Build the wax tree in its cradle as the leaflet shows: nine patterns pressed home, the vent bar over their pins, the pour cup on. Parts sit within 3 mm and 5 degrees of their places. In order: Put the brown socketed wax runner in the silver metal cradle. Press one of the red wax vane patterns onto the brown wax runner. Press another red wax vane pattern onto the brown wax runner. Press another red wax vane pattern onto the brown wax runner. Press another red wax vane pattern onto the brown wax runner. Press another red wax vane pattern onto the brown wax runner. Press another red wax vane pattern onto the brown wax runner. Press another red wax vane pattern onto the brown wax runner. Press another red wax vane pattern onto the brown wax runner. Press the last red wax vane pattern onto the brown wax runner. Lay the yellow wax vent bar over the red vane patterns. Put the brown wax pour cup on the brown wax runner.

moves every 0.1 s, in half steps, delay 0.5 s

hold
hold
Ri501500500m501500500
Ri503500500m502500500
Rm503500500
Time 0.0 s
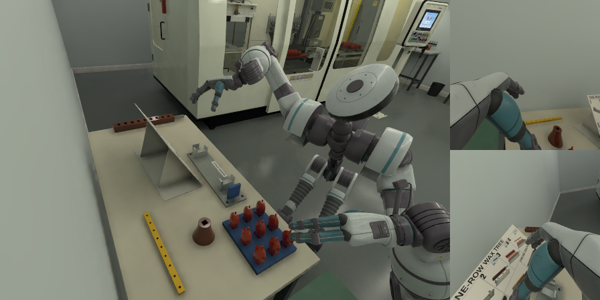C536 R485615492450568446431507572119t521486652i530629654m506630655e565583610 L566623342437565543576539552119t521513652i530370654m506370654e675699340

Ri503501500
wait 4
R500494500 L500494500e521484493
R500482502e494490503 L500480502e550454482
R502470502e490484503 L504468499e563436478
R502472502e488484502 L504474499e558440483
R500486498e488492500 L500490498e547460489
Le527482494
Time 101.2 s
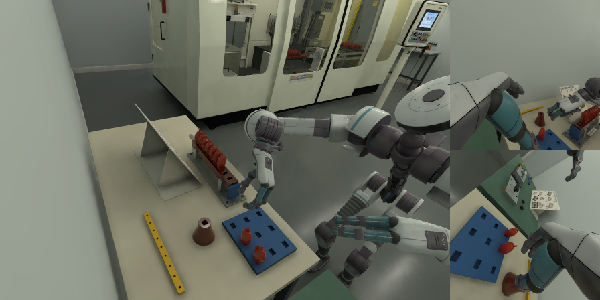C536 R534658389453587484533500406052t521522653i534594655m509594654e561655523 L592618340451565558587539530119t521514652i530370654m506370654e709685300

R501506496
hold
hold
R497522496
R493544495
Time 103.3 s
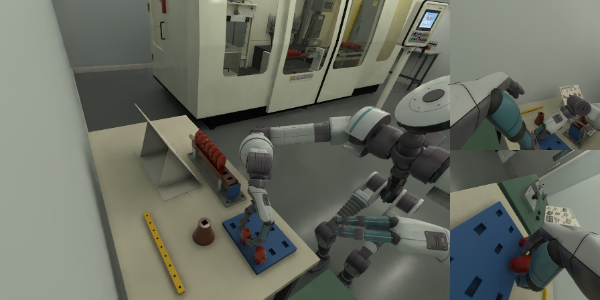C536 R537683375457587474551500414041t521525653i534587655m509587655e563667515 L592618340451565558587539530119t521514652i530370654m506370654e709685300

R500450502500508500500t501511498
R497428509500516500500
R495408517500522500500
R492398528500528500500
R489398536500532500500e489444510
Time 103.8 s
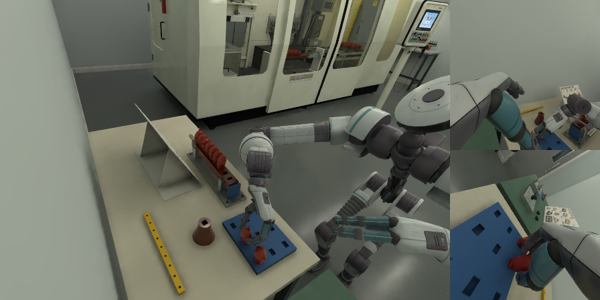C536 R536680375457587474551500414038t521528653i534587655m509587654e562666514 L592618340451565558587539530119t521514652i530370654m506370654e709685300

R485402547500534500500
R480410554500536500500
R478424556500538500500
R478436556500540500500
R478450556500540500500
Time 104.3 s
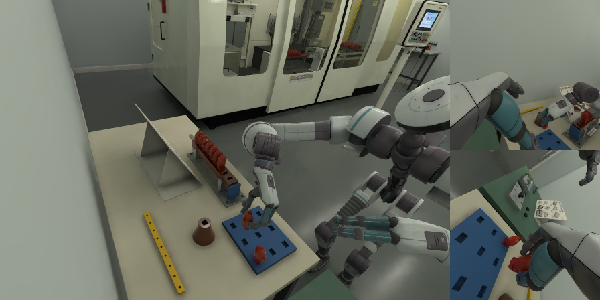C536 R535658380453587483534500406038t521528653i534586655m509587654e559655514 L592618339451565559587539530119t521514652i530370654m506370654e709685300

R478460556502538500500
R478472556502538500500
R478484556502540502500
R478494554500540502500
R478502554500538500500e506488523
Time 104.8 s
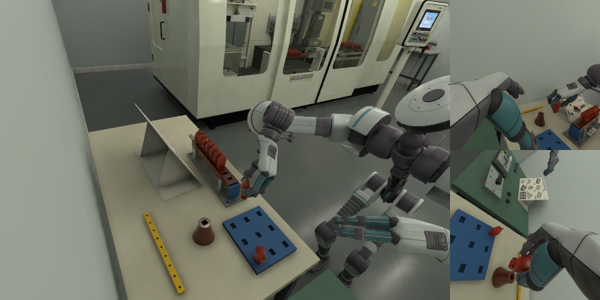C536 R529638394450587499501499400038t521528653i534586655m509587654e558644519 L592618340451565559587539530119t521514652i530370654m506370654e709685300

R478514552502538500500e506492523
R478522554502540502500e505498521
R478532554500540500500e507506521
R476540554500538500500e508508523
R474546557502538500500
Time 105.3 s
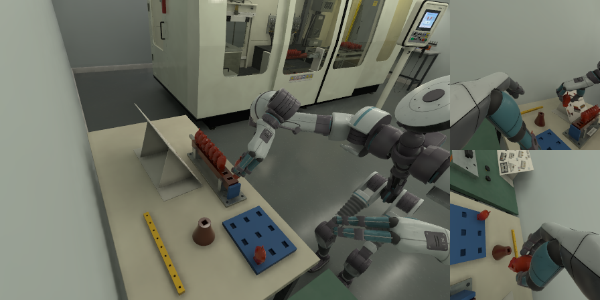C536 R524633410453587516466499406038t521528653i534586655m509587654e559640524 L592618340451565559587539530119t521514652i530370654m506370654e709685300

R475550559502538500500
R475552560500538502500
R475554560502534502500
R479544550502526500500
R485532535500518500500
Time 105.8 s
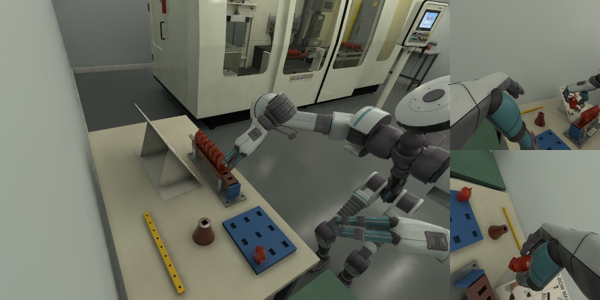C536 R518640425462587532435500424038t521528653i534586655m509587654e561642531 L592618339451565558587539530119t521514652i530370654m506370654e709685300

R493516517500510500500
hold
hold
hold
R511512506500502500500
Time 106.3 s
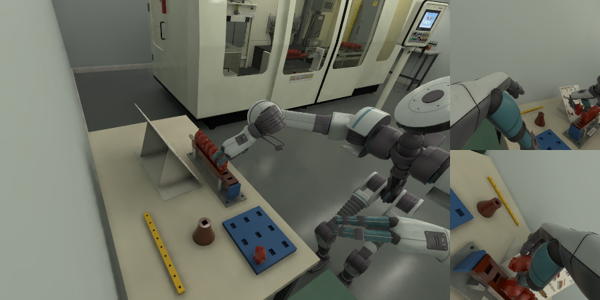C536 R512653440473587542416500446038t521528653i534586655m509587654e564645538 L592618340451565558587539530119t521514652i530370654m506370654e709685300

R520526513500504498500e509500521
R523534517
R521532515498502498500
R514530510497502496500
R505524503
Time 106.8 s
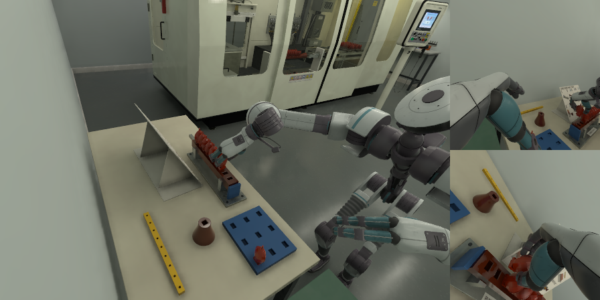C536 R512654442474587543415500448038t521528653i534586655m509587654e565646538 L592618339451565558587539530119t521514652i530370654m506370654e709685300

R500520500
R500518500
R500512500
hold
hold
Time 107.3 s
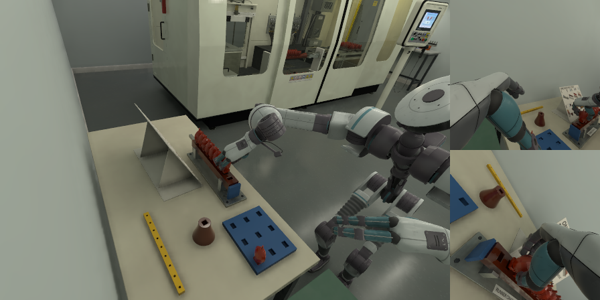C536 R517662445477588542413501450038t521528653i534586655m509587654e568647543 L592618340451565558587539530119t521514652i530370654m506370654e709685300

Rt503511498i500494499
Rt503515497i500492498m499493498
R500508500t504527493i499487496m499488496
R500512500t505537488i498482495m499483494
R498516500t506537488
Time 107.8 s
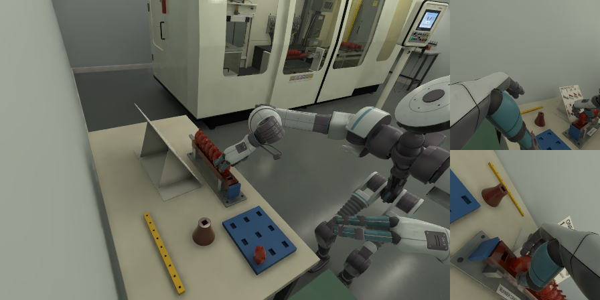C536 R517665445477588542413501450038t521528653i533586655m509586654e568648544 L592618340451565558587539530119t521514652i530370654m506370654e709685300

R498520500t506537488i497482495m500482494
R498524500
R498526500
Rt505537488
hold
R498516500
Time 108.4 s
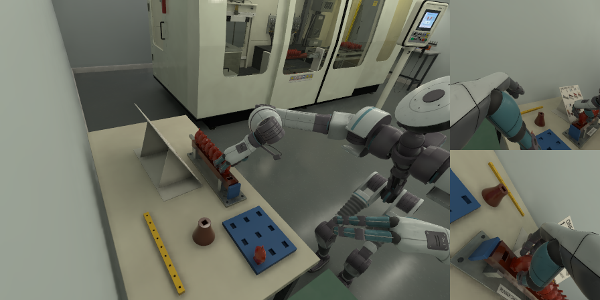C536 R517665445476588542413500450035t520529653i534585654m508586654e568649544 L593618340451565558587539530119t521514652i530370654m506370654e709685300

R498506500
R498498500
R498492500
R500490500
hold
